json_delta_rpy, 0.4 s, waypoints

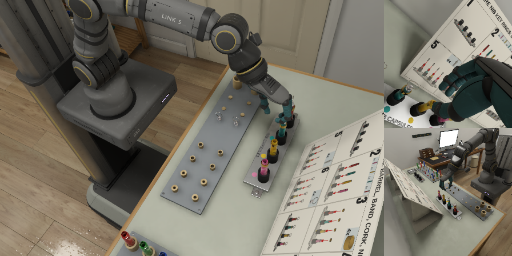R 570 51 1010, 1 0 -100, 99 -14 1, 19, tips 13 22 104, 20 53 105, 5 54 105. Base. Camera 731 -416 1636, -39 45 -80, 84 53 -12

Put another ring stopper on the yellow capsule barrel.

{"arm": {"position": {"x": -42.9, "y": 12.5, "z": -9.7}, "rotation": {"roll": -0.1, "pitch": 0.1, "yaw": 34.5}, "grip": 0.22, "thumb": {"thumb_x": 0.1, "thumb_y": 1.5, "thumb_z": 0.1}, "index": {"index_x": 0.0, "index_y": -0.2, "index_z": 0.7}, "middle": {"middle_x": 0.0, "middle_y": -1.4, "middle_z": -0.3}}, "base": {"forward": -0.2, "left": 0.0, "turn_left": 0.0}}
